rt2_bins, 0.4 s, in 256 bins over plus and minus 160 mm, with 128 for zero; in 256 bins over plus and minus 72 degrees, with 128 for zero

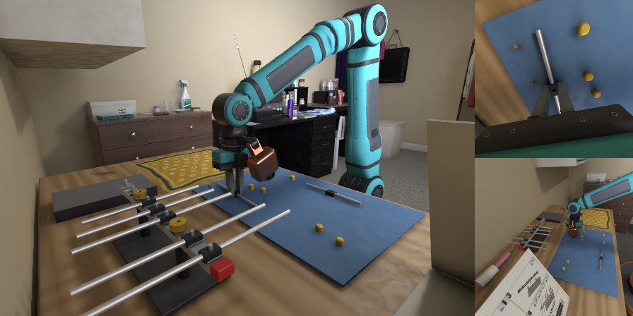R 608 -212 25, 0 0 -100, -95 31 0, 18. Base. Camera 1112 200 303, -75 -60 -27, -62 79 -3

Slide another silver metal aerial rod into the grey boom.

0 128 128 135 128 128 128 255 128 128 128
